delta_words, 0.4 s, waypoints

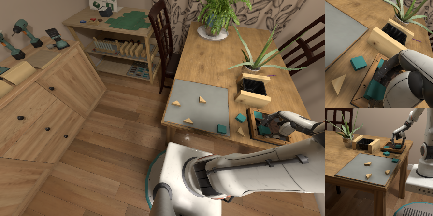R 578 591 221, -13 99 -4, 25 8 97, 42, tips 21 35 176, 33 98 178, 9 98 178, -14 60 79, -31 59 72. Base. Camera 669, 0 85 52, 100 0 0

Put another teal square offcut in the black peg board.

R right 2 down 7 away 1 tipnear 1 cw 1 close 14t502517496i499490498m499491498r500500500l501500500 B500500500
